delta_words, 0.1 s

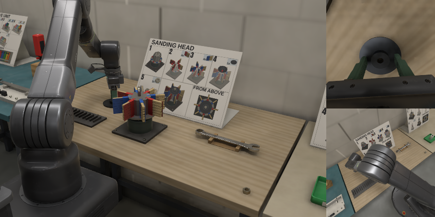R -210 586 1348, 0 100 0, -23 0 97, 61. Base. Camera 603, 0 42 91, 100 -1 0

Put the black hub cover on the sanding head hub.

R right 0 close 40 B500500500
